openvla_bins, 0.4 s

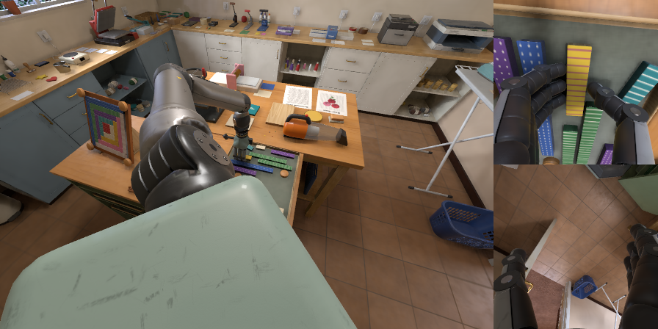R 462 370 72, 0 62 79, -44 -71 55, 126, tips 0 -75 145, 23 74 147, 0 74 147, -23 74 147. L -24 -50 935, -1 64 77, 30 -73 61, 26, tips 0 24 145, 23 -20 146, 0 -20 146, -23 -19 146. Base. Head 64 52. Camera 727, 0 -62 -79

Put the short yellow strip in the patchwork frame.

128 128 128 128 128 128 255 128 128 128 128 128 128 128 128 128 128 128 128 128 128 128 128 128 128 16 128 124 127 128 130 127 128 131 128 128 130 128 128 128 128 128 128
